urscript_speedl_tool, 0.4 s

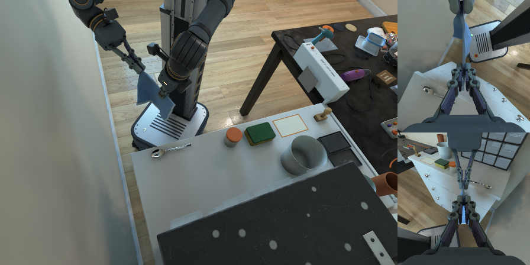R -126 499 492, 71 42 -56, -61 -1 -79, 3. L -42 538 427, -27 94 21, 62 1 79, 4. Camera 1450, 11 87 47, 99 -13 0

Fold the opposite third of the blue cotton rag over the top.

speedl(in_tool([-0.002, -0.002, 0.000, 0.00, 0.00, 0.00]), a=5) # right
rq_move(185) # right
speedl(in_tool([0.000, 0.000, 0.000, 0.00, 0.00, 0.00]), a=5) # left
rq_move(240) # left
